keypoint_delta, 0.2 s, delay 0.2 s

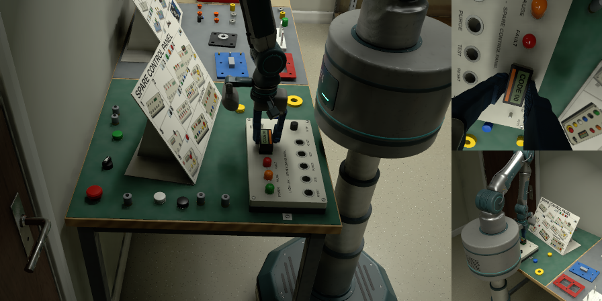R 125 836 1063, 0 100 0, -100 0 1, 34. Base. Camera 911, 3 64 77, 100 -4 0

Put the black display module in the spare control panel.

R500501501467501501533501500 B500500500
